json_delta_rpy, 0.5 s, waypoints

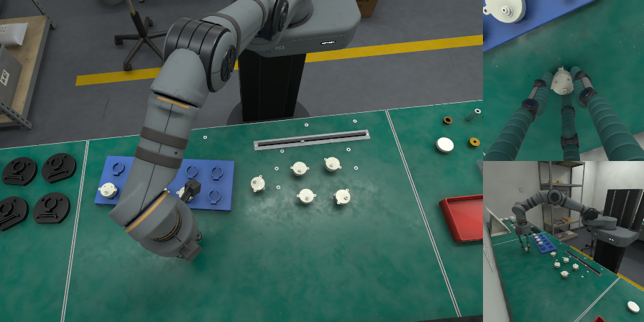R 625 -306 828, 0 0 -100, -19 98 0, 33. Base. Camera 754 -163 1528, -42 0 -91, 10 99 -4

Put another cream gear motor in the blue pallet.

{"arm": {"position": {"x": -0.9, "y": 1.3, "z": 33.4}, "rotation": {"roll": 0.0, "pitch": 0.0, "yaw": 1.0}, "grip": 0.21}}
